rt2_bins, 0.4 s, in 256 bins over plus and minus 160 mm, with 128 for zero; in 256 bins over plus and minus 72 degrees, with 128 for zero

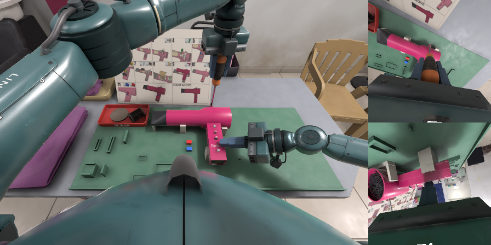R 354 -124 93, 24 86 -46, -96 27 0, 0. L 526 -105 229, 0 0 -100, 18 -98 0, 29. Base. Head 0 52. Camera 104 0 509, 62 0 -78, 0 -100 0

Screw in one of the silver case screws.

0 128 128 128 128 128 128 255 128 128 134 128 128 126 255 128 128 128 128 128
